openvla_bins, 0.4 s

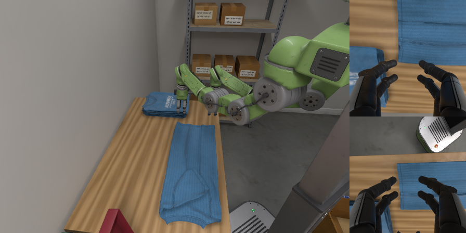R 234 -34 1235, 1 81 59, -13 59 -80, 46, tips 19 -31 147, 18 31 146, -18 30 147, -18 -30 147. L 46 -49 1257, 1 80 60, -13 59 -79, 46, tips 19 31 147, 18 -31 147, -18 -31 147, -18 30 147. Base. Camera 868, 0 -81 -59

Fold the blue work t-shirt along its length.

128 157 149 128 128 128 93 128 128 128 128 128 128 128 128 128 128 128 128 127 157 149 128 128 128 93 128 128 128 128 128 128 128 128 128 128 128 128 128 128 128
